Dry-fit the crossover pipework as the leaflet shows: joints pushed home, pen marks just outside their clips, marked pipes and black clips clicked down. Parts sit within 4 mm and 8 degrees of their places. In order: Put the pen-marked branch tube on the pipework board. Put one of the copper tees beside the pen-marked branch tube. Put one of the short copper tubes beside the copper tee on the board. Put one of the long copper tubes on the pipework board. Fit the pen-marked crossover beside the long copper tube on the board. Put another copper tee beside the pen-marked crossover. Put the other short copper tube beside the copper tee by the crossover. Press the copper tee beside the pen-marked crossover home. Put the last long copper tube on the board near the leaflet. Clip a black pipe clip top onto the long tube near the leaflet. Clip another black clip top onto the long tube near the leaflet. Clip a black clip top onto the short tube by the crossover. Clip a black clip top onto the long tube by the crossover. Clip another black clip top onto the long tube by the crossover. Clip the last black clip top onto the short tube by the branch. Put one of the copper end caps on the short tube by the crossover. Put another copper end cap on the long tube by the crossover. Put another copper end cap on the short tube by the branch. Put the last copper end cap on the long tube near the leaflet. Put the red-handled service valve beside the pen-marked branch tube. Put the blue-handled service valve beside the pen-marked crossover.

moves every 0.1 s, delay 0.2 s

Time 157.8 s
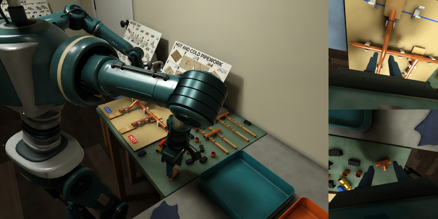C535 R510662386497600502446500416054e515552334 L468649495500600500558500418030e404556504

R500510500 L479464510
R500507500 L476461512
R501504500 L473460514
R500502500 L472460514
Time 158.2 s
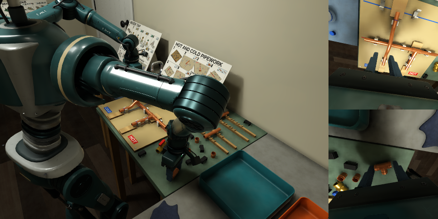C535 R510667386497600502446500416054e517555336 L461634498501600500558500418030e395546507

R500501500500500500460 L472460514e466474503
R500500500500500500460 L472460513
R500500500500500500460 L473460513
R500500500500500500490 L473460514
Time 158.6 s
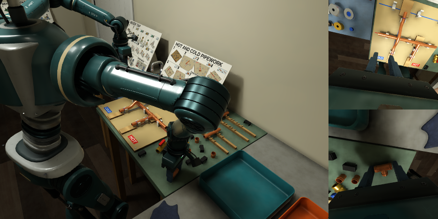C535 R510668386497600502446500416048e518556336 L449617504501600500558500418030e380534510

R500500500500500500490 L473459515
R500500500500500500490 L473460514
L475463513
L478468512
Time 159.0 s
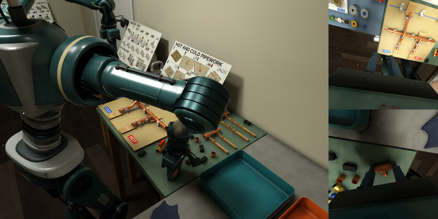C535 R510669386497600502446500416046e518556336 L437599510501600500558500418030e364526510

L482474510
L487482507
L492488504e493495496
Le497495497
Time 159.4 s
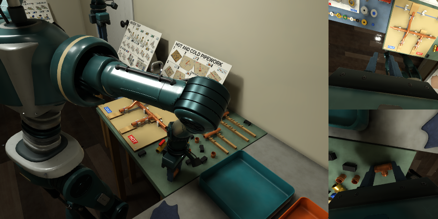C535 R510669386497600502446500416046e518556337 L427585515501600500558500418030e353523508

hold
R500500500
hold
L500500500
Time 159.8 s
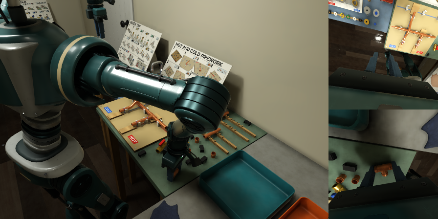C535 R510668386497600502446500416046e518556337 L425581516500600500558500418030e351522507

R500498500
R500496500
R500493500
R500490500
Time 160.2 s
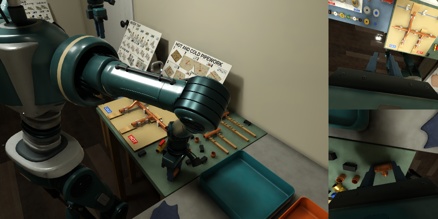C535 R510668386497600502446500416046e518556336 L425582516500600500558500418030e351522507

R500487502500499500500
R500485505500498500500
R499485511500495500500
R498485517500492500500
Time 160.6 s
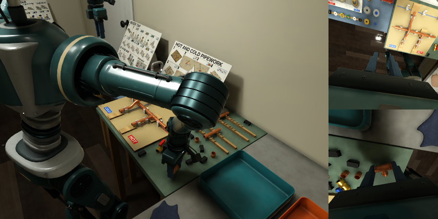C535 R510663387497600502447500415046e516553335 L425582516500600500558500418030e351522507

R496487524500488500500
R495488530500486500500
R494489534500484500500
R494489536500483500500
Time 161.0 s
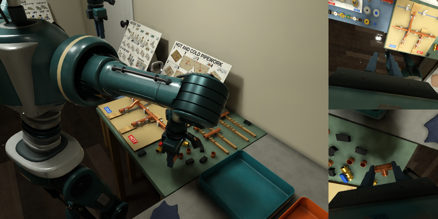C535 R509657395497600501459500409046e517554335 L425582516500600500558500418030e351522507

R494488537500482500500
R494488536500482500500
R495489536500483500500
R495489536500483500500
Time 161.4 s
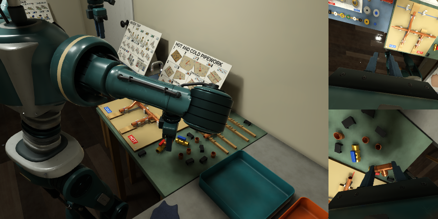C535 R506652411497600500484500401046e522563343 L425582516500600500558500418030e351522507

R495490538500483500500
R494492539500484500500
R496494541500486500500e509520540
R498496543500488500500
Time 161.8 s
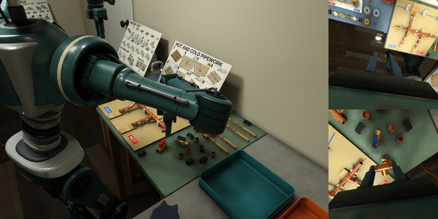C535 R503647427496600499510499401046e527574355 L425582516500600500558500418030e351522507

R498499546501490500500
R499501548501491500500
R499502548500492500500
R499502549500493500500
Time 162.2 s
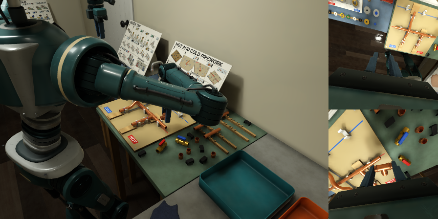C535 R502646446496600499527500404046e530583373 L425582516500600500558500418030e351522507

R499502549501493499500
R499502549501493499500
R499503550501493500500e487502546
R499503550501493500500
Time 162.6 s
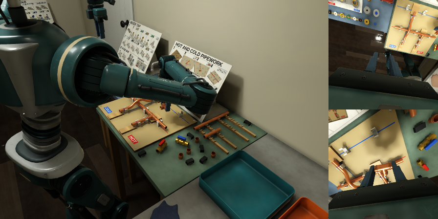C535 R502647467497600498538499408046e527589394 L425582516500600500558500418030e351522507

R499503549501493499500
R498503548501493499500
R498503547500493500500
R499504544500493500500
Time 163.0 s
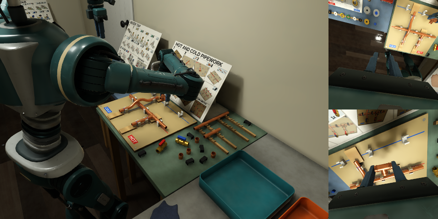C535 R501648489497600498548499412046e520590414 L425582516500600500558500418030e351522507

R498507538501495500500
R498509532501496499500
R498512524
R498514518
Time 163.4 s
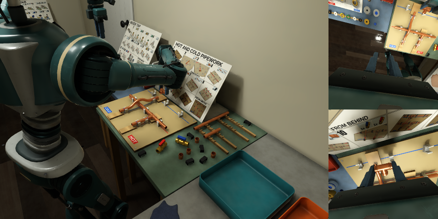C535 R499651507497600497556499417046e508589432 L425582516500600500558500418030e351522507

R499515512501500500500
R499514508
R499513505
R499512503
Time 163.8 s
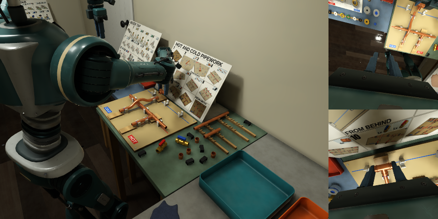C535 R498656514497600497557499418046e498589441 L425582516500600500558500418030e351522507

R500509501
R500507500
R500505500
R500503500
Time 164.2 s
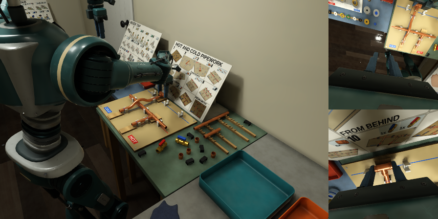C535 R498661515497600498557500418046e494590443 L425582516500600500558500418030e351522507

R500501500
hold
hold
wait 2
R500500500
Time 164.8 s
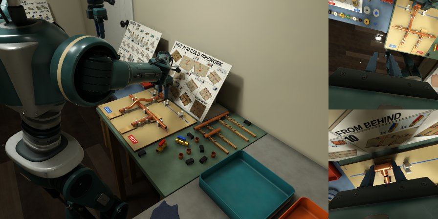C535 R498662515497600498557500418046e493591443 L425582516500600500558500418030e351522507

R500501499499500501500
R499501498499500502500
R497500498499500503500
R497500498
R497500498499500501500
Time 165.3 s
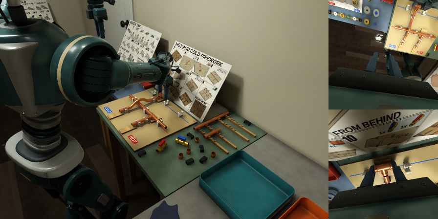C535 R498663514495600497557500418046e493591443 L425582516500600500558500418030e351522507

R498500498
R497500498
R497500498
R497500498
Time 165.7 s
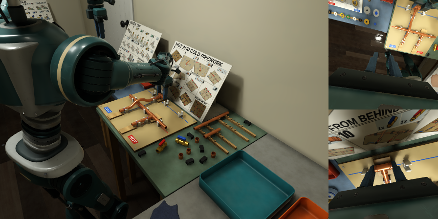C535 R497663514494600496557500418046e493591443 L425582516500600500558500418030e351522507

R497500498
R497500497
R497500497
R497500498
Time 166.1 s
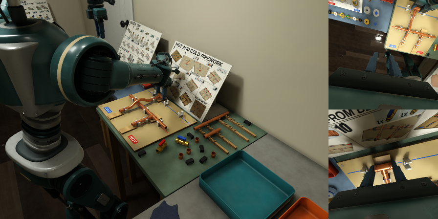C535 R495663513494600496557500418046e495592442 L425582516500600500558500418030e351522507

R497500498
R498500498
R498500498
R498500498
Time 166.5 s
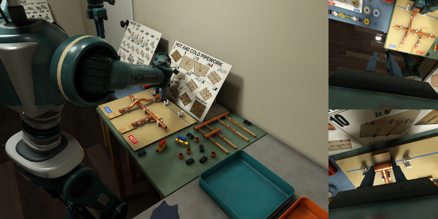C535 R494663512494600496557500418046e496593441 L425582516500600500558500418030e351522507

R497500498
hold
hold
hold
hold
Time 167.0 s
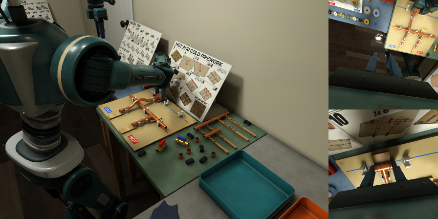C535 R494663512494600496557500418046e497593440 L426582516500600500558500418030e351522507

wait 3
R498500498
R499500499
R499500500
R500500500
hold
R501500500
hold
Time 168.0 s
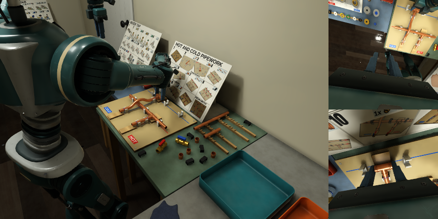C535 R494663512494600496557500418046e496593440 L425582516500600500558500418030e351522507

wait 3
R500500500
R500500500500500500514
R500500500500499500510
hold
R499500500500500500500
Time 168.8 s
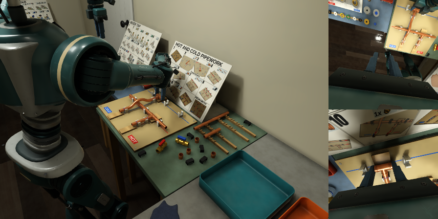C535 R494663512494600496557500418051e496593440 L425582516500600500558500418030e351522507

hold
R500500500
hold
hold
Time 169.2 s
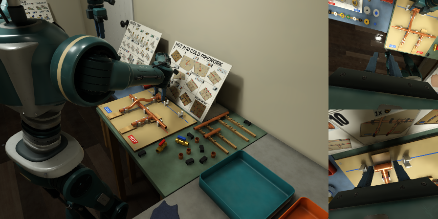C535 R494663512494600496557500418056e496593440 L425582516500600500558500418030e351522507

R500498500
R500496500
R500493500e505494499
R500490499
R501486497501500499500
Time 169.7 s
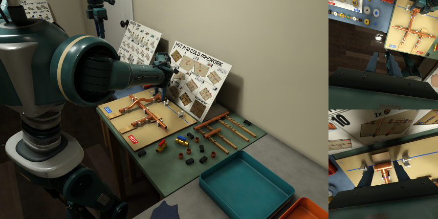C535 R494661512494600496557500418056e496593440 L425582516500600500558500418030e351522507

R502483494501500498496
R505482488503500496500
R508482480504500494495
R513483471505500492500
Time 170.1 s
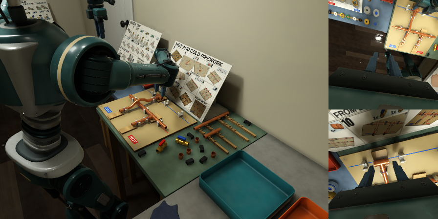C535 R495655510496600497557500418052e501590438 L425582516500600500558500418030e351522507

R518484465506500491495
R524488462506500491500
R529491461505500492497e528492456
R533495462504500494500e524491456
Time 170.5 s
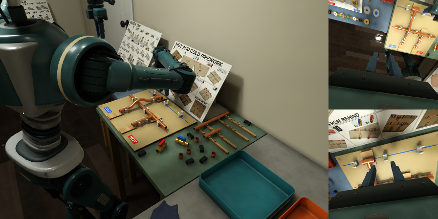C535 R501648497509599506557500418042e515589423 L425582516500600500558500418030e351522507

R537497463503500495496e519492455
R539499463502500496500e515492455
R539499463502500496496
R539499462503500495500
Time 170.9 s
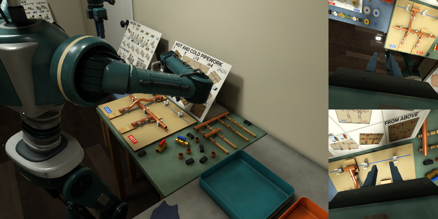C535 R516645480518598513557500418035e526586404 L425581516500600500558500418030e351522507

R538499462503500495497
R537500462503500496500
R538500463503500496500
R537503466502500496500
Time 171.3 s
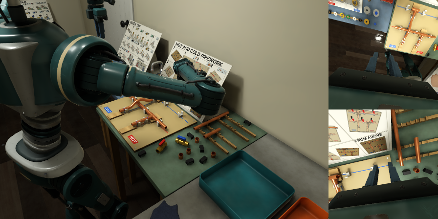C535 R533645464525595517557500418028e530582383 L425582516500600500558500418030e351521507

R535506471502500497496
R534510477502500498500
R532514482501500498500
R526518489
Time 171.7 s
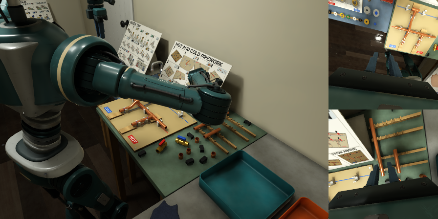C535 R549647450529593521557500418024e530577367 L425582516500600500558500418030e351521507

R521520494
R516520498
R512518500e501504508
R507514501
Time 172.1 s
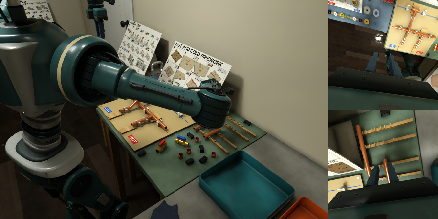C535 R560655446531593521557500418024e529578365 L425582516500600500558500418030e351521507

R504510501
R501507501
R501504501
hold
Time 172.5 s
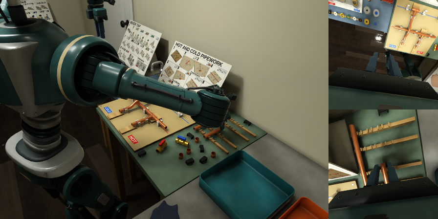C535 R563661446531593521557500418024e529580367 L425582516500600500558500418030e351521507

R500501500
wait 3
R500501500
R500502501
R500505501
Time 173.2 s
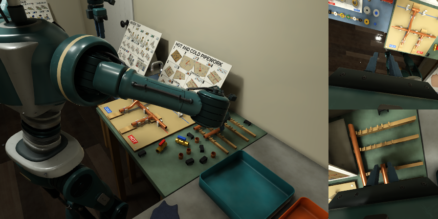C535 R563661446531593521557500418024e529580368 L425582516500600500558500418030e351521507

R501507501
R501508501
R501507501
R500506501
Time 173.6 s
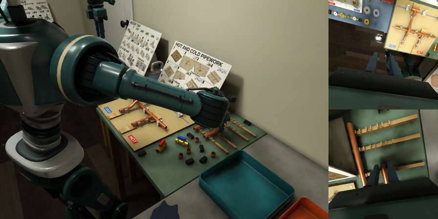C535 R563663447531593521557500418024e529581369 L425582516500600500558500418030e351521507

R500504501
hold
hold
R500500500500500500476
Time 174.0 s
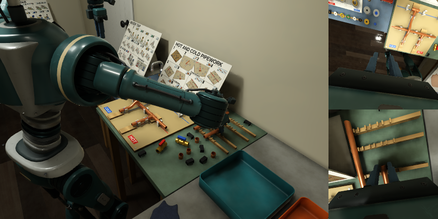C535 R564666447531593521557500418024e529583370 L425582516500600500558500418030e351521507

hold
hold
hold
hold
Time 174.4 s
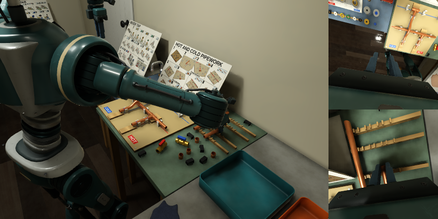C535 R564666447531593521557500418014e529583370 L425582516500600500558500418030e351521507

hold
R500499500
R500497500
R500494500
R500492500
R499489499
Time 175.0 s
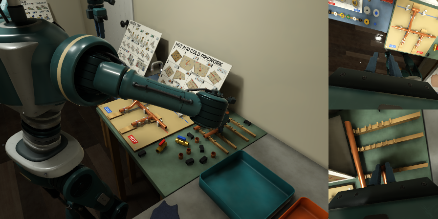C535 R564665447531593521557500418014e529583370 L425582516500600500558500418030e351521507

R498486498
R496483497
R492480497
R486478498500498500500
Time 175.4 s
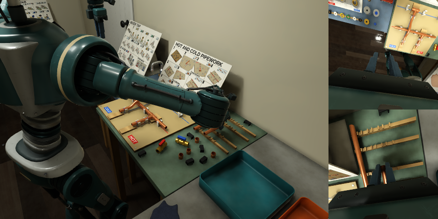C535 R563660447531593521557500418014e529581368 L425582516500600500558500418030e351521507

R479478501500497500500
R472480506500495500500
R466483511500492500500
R462487517500489501500
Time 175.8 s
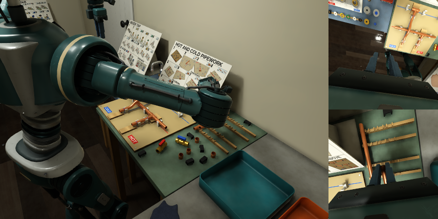C535 R556651446530593522560500420014e529577364 L425582516500600500558500418030e351521507

R462491523500487501500
R464494527500485500500e504503519
R467497529500484500500e504504522
R471499531500484500500
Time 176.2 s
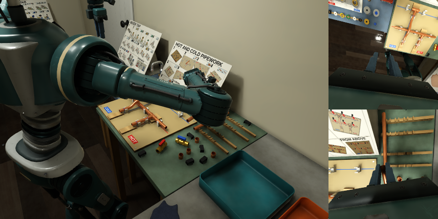C535 R539645454526593527573500431014e530577365 L425582516500600500558500418030e351521507

R473501532500483500500
R475501533500482500500
R475501533500482501500
R474501534500483501500
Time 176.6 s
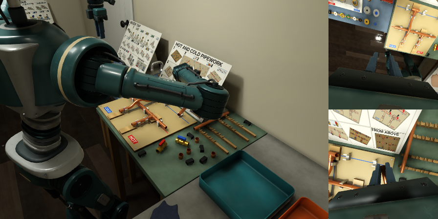C535 R527645468518593533588499452014e531580376 L425582516500600500558500418030e351522507

R474501534500483500500
R474501533501482500500
R474501533501482500500
R474500533500483500500e493502533
